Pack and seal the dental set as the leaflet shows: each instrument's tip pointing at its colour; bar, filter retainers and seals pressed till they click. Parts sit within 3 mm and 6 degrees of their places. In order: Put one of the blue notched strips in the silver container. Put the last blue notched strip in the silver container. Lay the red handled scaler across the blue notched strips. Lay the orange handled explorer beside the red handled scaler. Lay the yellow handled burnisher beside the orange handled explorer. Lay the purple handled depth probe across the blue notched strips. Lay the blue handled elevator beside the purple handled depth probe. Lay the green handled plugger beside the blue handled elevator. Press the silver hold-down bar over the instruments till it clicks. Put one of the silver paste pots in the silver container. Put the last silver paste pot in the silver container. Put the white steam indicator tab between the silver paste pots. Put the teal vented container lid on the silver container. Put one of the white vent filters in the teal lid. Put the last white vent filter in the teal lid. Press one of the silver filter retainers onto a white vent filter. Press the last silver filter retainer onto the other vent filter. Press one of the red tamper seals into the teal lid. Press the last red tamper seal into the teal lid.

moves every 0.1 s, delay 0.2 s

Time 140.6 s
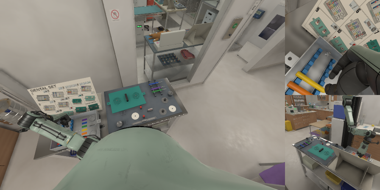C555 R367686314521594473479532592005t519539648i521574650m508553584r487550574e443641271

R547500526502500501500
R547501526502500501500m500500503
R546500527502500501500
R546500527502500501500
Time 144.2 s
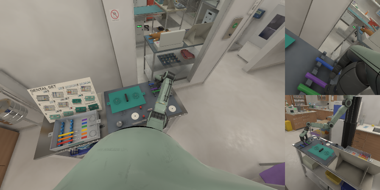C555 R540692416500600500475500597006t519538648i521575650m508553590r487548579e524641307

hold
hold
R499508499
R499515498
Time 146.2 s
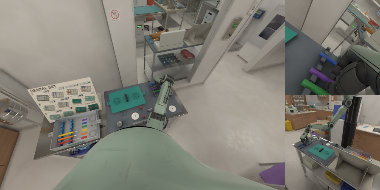C555 R540699415500600500476500597000t520543648i521571650m508553586r487548576e523642306

R478467489m500500496r500501497
R465476482501500501500
R456487478i501491497m500500496r500501497
R452495476501499501500
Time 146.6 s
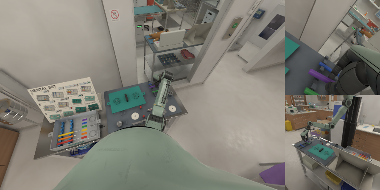C555 R533686412500600501476499597000t519543648i522570650m508553581r487549572e521644304

R451499476501499501500m500500497r500501497
R451501475501500501500
R452500475501500501500m500501498r500501498
R452500475502500501500
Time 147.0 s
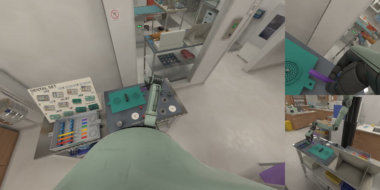C555 R512684401499600504476496597000t519543649i522570650m508553578r487550569e511652292

R452500476
R452501476501500501500
R452501476502499502500
R452501475502499501500
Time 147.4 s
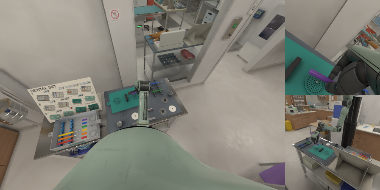C555 R491684391499600507476493597000t519543649i522570650m508554576r487551567e504658280

R453500475502500501500
R453500476
R452500476502500502500
R452500476
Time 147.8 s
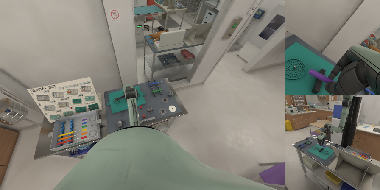C555 R469684380498599510476489597000t519543649i522570650m508554576r487551567e499661268

R453501475502499501500
R452500475502499501500t502509497r500501500
R453500475502500501500
R453500476502500501500
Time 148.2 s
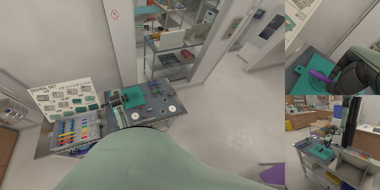C555 R448684369496599514476486596000t519543649i522570650m508554576r487551567e496662261

R452500476502500502500
R452500476
R453500476501499501500
R453500475502499501500
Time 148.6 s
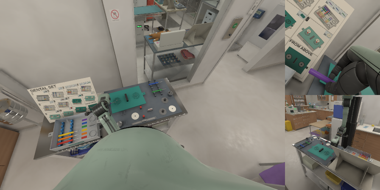C555 R426684358495598517477482596000t520543648i522570650m508554576r487552567e493662258

R452500475502500501500
R452500476502500501500
R453500476502499501500
R453500476
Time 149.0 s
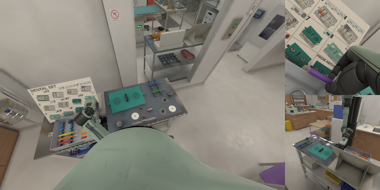C555 R405684347495598520477479595000t520543648i522570650m508554576r487552567e487661259

R453500476501500501500
R453500475501500501500
R452500475501499501500
R452502476501499501500
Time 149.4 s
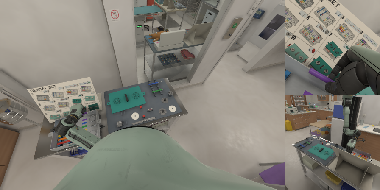C555 R384684336494597523477476594000t520543648i522570650m508554576r487552567e475659260

R454505478501500501500
R461513484
R471521492
R485523499
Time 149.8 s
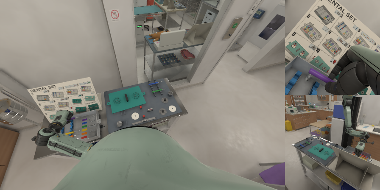C555 R365685327493597525477474594000t520543648i522570650m508554576r487552567e461654260

R495520504
R500512504
hold
R501500500
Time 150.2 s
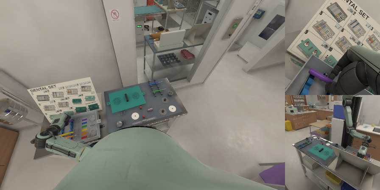C555 R357695326493597525477474594000t520543648i522570650m508554576r487552567e455650260

hold
R501501500
R501503500500501502500
R501505499499502503500
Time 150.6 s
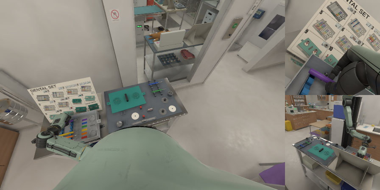C555 R357695326493597525477474594000t520543648i522570650m508554576r487552567e455651261

R500506499
R500506499
R500505500
R500505500
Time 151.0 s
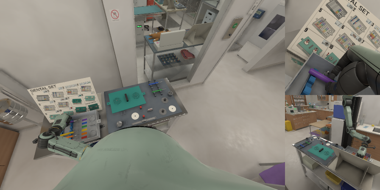C555 R357698325490597524479475594000t520543648i522570650m508554576r487552567e455651260

hold
hold
hold
hold
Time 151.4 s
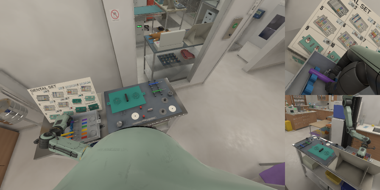C555 R357699325491597524479475594000t520543648i522570650m508554576r487552567e455651260

Rt501505499i500496499
Rt499500500i500499500
Rt500499500i500501500
hold
Rt500499500i500501500
Ri500501500
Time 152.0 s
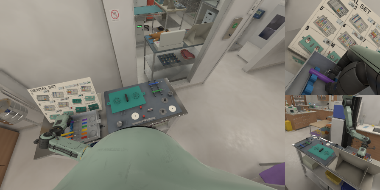C555 R357699325490597524479475594001t520542649i521571650m508554576r487552567e456651260

Rt501498500i500502500
hold
Rt500499500i500501500m500500501r500499501
Rt500499500m500498505r500498506
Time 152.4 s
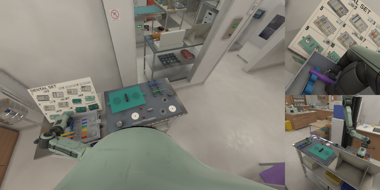C555 R357699325490597524479475594004t520541649i521573650m508554576r487552567e456651260

R500499500t499499500m500497507
R501498500m500500506r500500508
R501492498m500500504r500499506
R502483495m500500503r500499506
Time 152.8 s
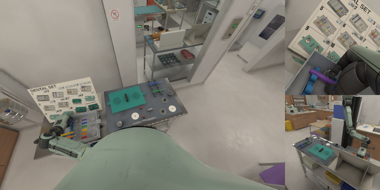C555 R357699325491597524479475594004t520539649i522574650m508552580r487550572e456651260

R508475497i499501500m500500503
R518471502m500500503
R529475511499500499500m500500503
R539486521m500500503
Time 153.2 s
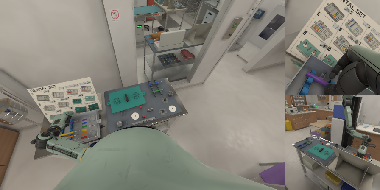C555 R359692324490597524479474594005t519539649i521574650m508552585r487549579e457652260

R544495526498500499500
R545498528m500501502
R545499529499500499500
R545500528499500499500
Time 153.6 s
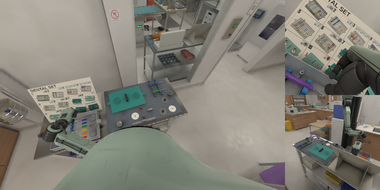C555 R374685332491597522479476595005t519539649i521575650m508552589r487549579e468656260

R545500528498500499500
R545500528
R545500528499500499500
R545500528498500499500
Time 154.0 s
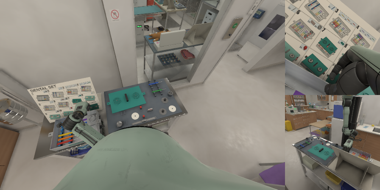C555 R395685345492598519478479595006t519539649i521575650m508553590r487549579e480660261

R544500528498501499500
R545501528
R545500528499500498500
R545499529498500498500
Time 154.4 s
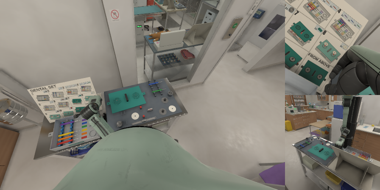C555 R414685357493598516478482596006t519539649i521575650m508553590r487549579e488661262

R545499529498500499500
R545500528499500499500
R545500528499500499500
R544500528498500499500
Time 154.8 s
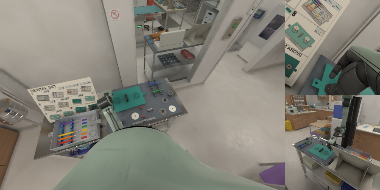C555 R435685370494599513477486596006t519539649i521575650m508553590r487549579e492661265

R544500528498500499500
R545499528499501499500
R545500528498501498500
R545500528498500498500
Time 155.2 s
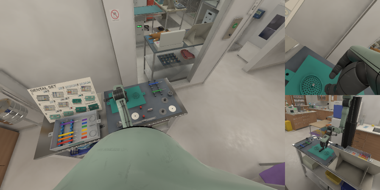C555 R455685382495599510476489596006t519539649i521575650m508553590r487549579e495660271

R545500528
R545500528499500499500
R545499528498500499500
R545499528498500499500
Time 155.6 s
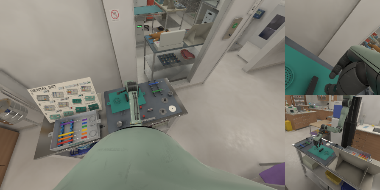C555 R475685395496600508476492597006t519539649i521575650m508553590r487549579e499657281

R544499528499500499500
R545499528499500499500
R545499528499500499500
R545500528499500499500
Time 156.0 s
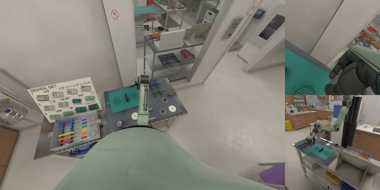C555 R495685407497600504476495597006t519539649i521575650m508553590r487549580e505652294

R545500528499500499500
R544500528499501498500
R542502526
R538506524500500499500
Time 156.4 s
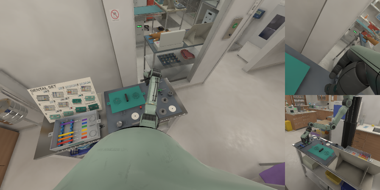C555 R513685418498600502475498597006t519539649i521575650m508553590r487549580e514643307

R531511519
R519517512500500499500
R508518505
R502510502
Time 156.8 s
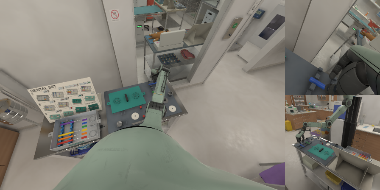C555 R532688430499600500475500597006t519539649i521575650m508553590r487549580e522630319

hold
hold
hold
R500509499
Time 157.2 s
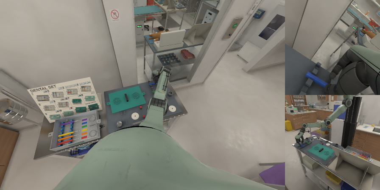C555 R535693432500600500475500597006t519539649i521575650m508553590r487549580e524628321

R499516499
R499516499
R500511500
R500506500
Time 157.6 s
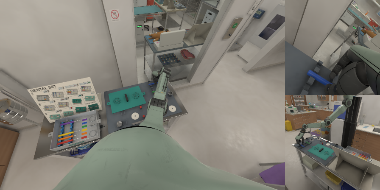C555 R535696431500600500475500597006t519539649i521575650m508553590r487549580e524628321

hold
hold
Rt500501500i500498500
Rt500504500i501495500
Ri501495500
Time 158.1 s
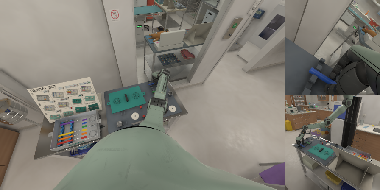C555 R535699431500600500475500597006t519539649i521575650m508553590r487549580e524627322

Rt500504499i500496499m500500499
Rt501507498i501493498m500500496r500500497
Rt501510497i502490497
R500499500m500500496r500500496
